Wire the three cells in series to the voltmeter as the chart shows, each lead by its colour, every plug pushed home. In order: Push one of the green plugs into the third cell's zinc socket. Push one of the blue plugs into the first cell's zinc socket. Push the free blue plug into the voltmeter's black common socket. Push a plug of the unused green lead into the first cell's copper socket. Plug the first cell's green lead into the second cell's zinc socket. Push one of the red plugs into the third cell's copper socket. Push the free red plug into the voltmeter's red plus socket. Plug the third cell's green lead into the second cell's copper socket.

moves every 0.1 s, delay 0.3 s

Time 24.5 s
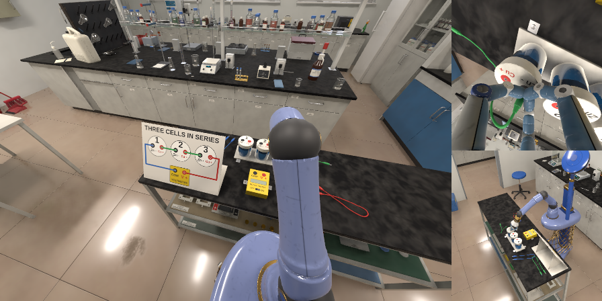C547 R571644397533589531412518543000t500488631i503500630m495507631e531551305 E515547

R501497501495500505500i501501500
R502496503492500508500
R503495503490500510500
R504495503489500510500
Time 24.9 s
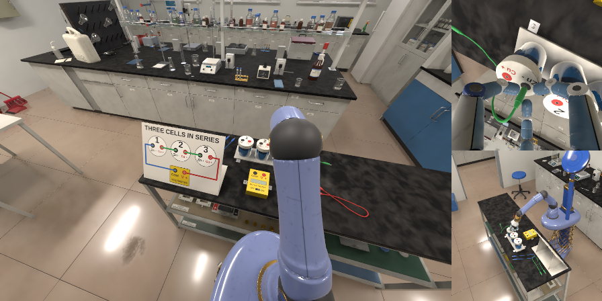C547 R571642397532590530411517543025t500479633i518510633m482510633e532551304 E515547

R504495503490500509500
R503496503494500507500
R503497502497500504500
R503498501
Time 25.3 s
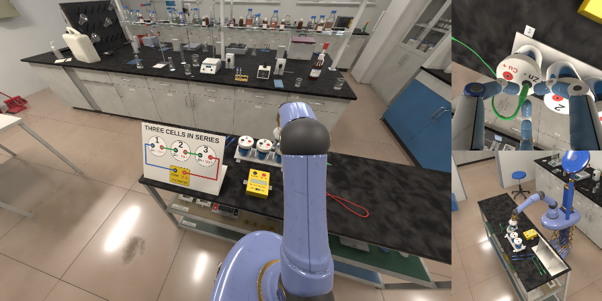C547 R572641398520596517410512541026t500479633i518511633m482510633e539555309 E515547

hold
hold
hold
Rt500506500i495497500m505498500
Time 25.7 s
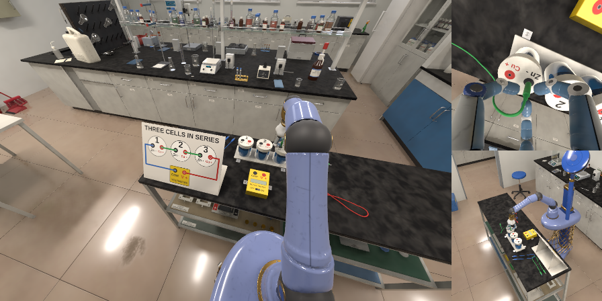C547 R573640399514598511409508541026t500479633i518511633m482510633e543558312 E515547

R501499501
Rm505498500
Rt500504500i495497500m505497500
Rt500504500i495497500m505497500
Rt500504500i495497500m505497500
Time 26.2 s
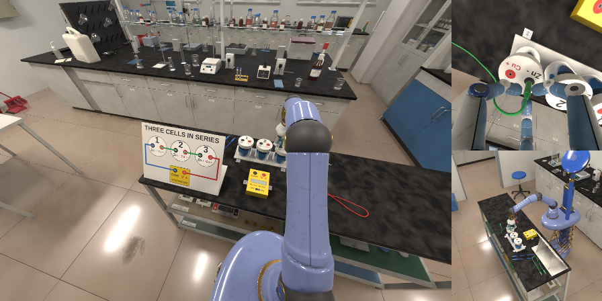C547 R573640399514598511409508541017t500484633i514508633m486508633e543558312 E515547

R500500500t500505499i500500499m505497499
Rt500501499i497498498m503498498
Rt500504497i493496495m506497495
Rt500504496i491495494m507496494
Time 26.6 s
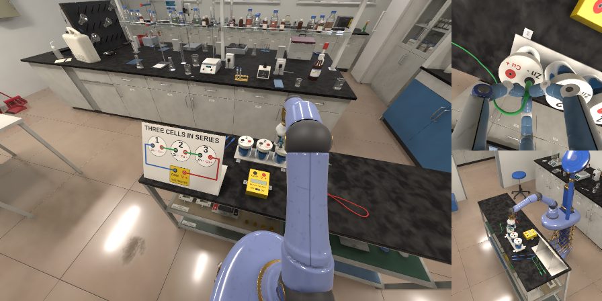C547 R573640399514598511409508541009t500487633i511506634m490506633e544558313 E515547

hold
hold
R500502500t500506496i489494492m509495493
R500503500
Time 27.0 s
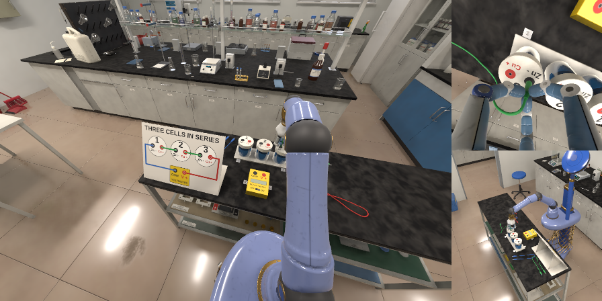C547 R573640399514598511409508541007t500488632i511506633m491505633e544558313 E515547

R500506500t500507495i488494491m510495492
R500508500t500508495i487493491m511495492
R500509500t500509494i486492489m513494490
R501509500i486491489m514494490
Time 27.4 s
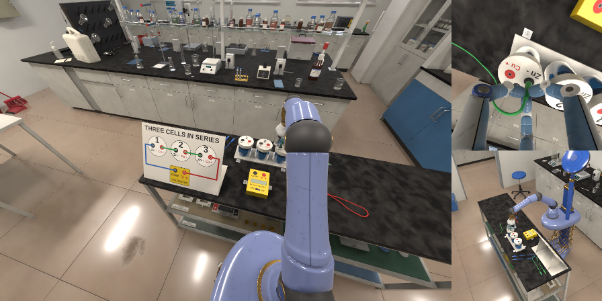C547 R573640399514598511409508541007t500489632i511506633m491505632e544558313 E515547

hold
hold
R500504501t500506496i490493493m510496493
R500503501t500502499i497498498m503499498
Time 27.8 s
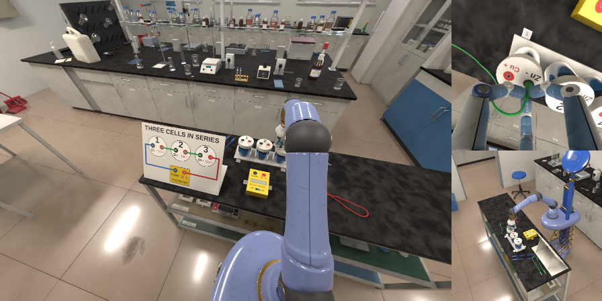C547 R573642399514598512409508541007t500489631i510506632m490505632e544558313 E515547

R500502501t500499500i500501500m499500500
R500501501t500499500i501501500m499501500
R499499500t500498500i502501500m498501500
R498496499t500497500i502501500m498501500
R496491496t500493500i506503500m494504500
R495486493t500493500m494504500
R494481488499499500500t500495501m495504501
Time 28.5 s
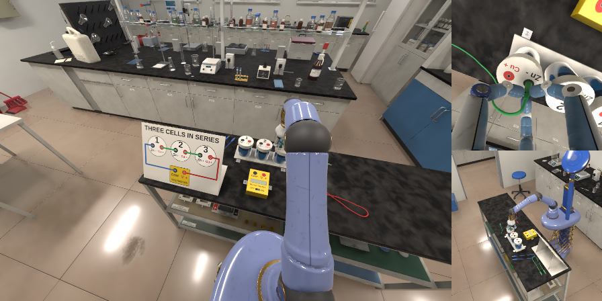C547 R573641399514598511409508541010t500487632i512507632m489505632e543558313 E515547

R494476483
R495471475499499501500
R497468467498498502500
R501467460497498502500i501500500
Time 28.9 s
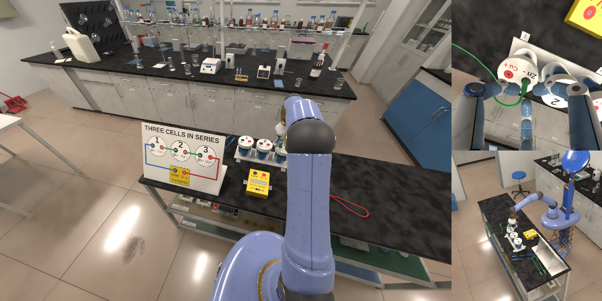C547 R571637397514598511409508541022t500480632i516510632m484509631e542554309 E515547

R504467456496498502500
R505466454496497502500
R507465453496497502500
R508465453496497503500
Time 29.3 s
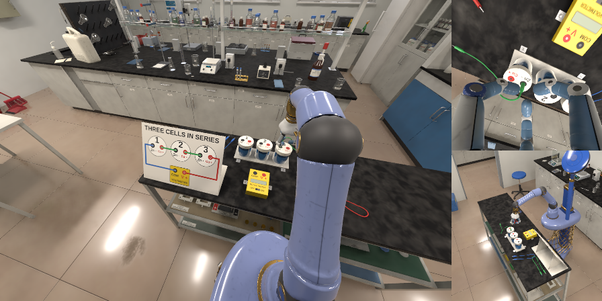C547 R569623383512599510408507538025t500479633i518510632m482510632e542544296 E515547

R508466452496497503500
R507466453496497502500
R507466454496497502500
R507466455496497503500
